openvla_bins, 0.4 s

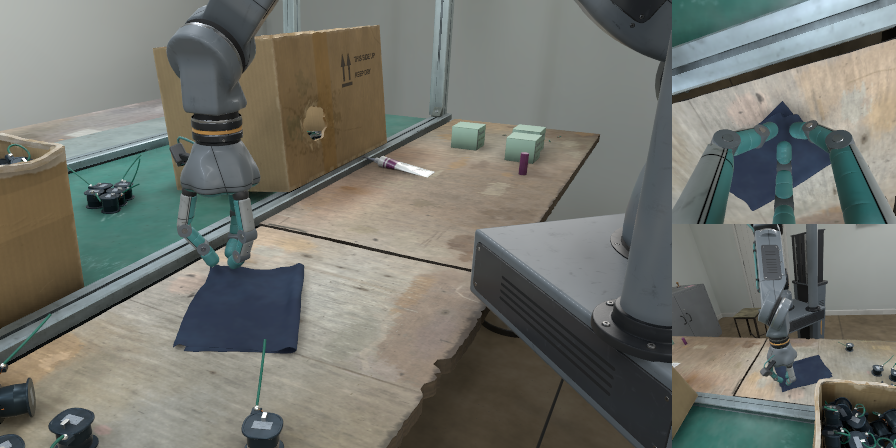R -141 38 793, 0 93 36, 96 -10 26, 17, tips 0 -17 147, 14 8 146, -14 8 146. Camera 1115, 0 -93 -36

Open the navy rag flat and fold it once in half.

132 129 125 127 96 116 93 128 115 128 140 135 128 116 134 128
